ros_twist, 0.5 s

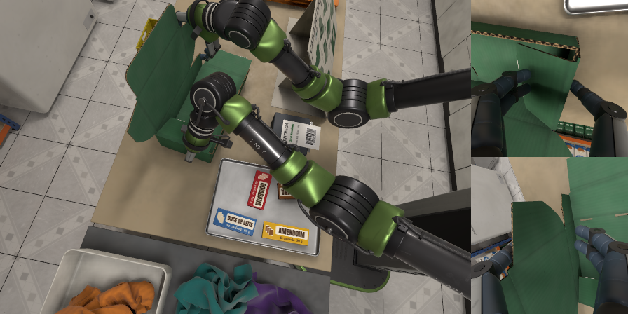R 803 -292 189, 43 -25 -87, -85 22 -48, 72, tips 0 -45 145, 12 44 146, -12 44 147. L 732 -53 73, 20 -22 -96, 11 97 -20, 53, tips 0 36 146, 12 -34 146, -12 -34 146. Base. Camera 590 201 727, 3 -34 -94, -97 -24 5

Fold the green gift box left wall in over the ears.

right_twist: {linear: {x: 0.000, y: 0.000, z: 0.000}, angular: {x: 0.00, y: 0.00, z: 0.00}}
right_gripper: {position: 0.072}
right_thumb: {thumb_x: 0.000, thumb_y: 0.000, thumb_z: 0.000}
right_index: {index_x: 0.000, index_y: 0.000, index_z: 0.000}
right_middle: {middle_x: 0.000, middle_y: 0.000, middle_z: 0.000}
left_twist: {linear: {x: -0.002, y: 0.001, z: -0.009}, angular: {x: 0.04, y: -0.01, z: 0.00}}
left_gripper: {position: 0.052}
left_thumb: {thumb_x: 0.000, thumb_y: 0.000, thumb_z: -0.002}
left_index: {index_x: 0.000, index_y: 0.000, index_z: 0.000}
left_middle: {middle_x: 0.000, middle_y: 0.000, middle_z: 0.000}
cmd_vel: {linear: {x: 0.000, y: 0.000}, angular: {z: 0.000}}
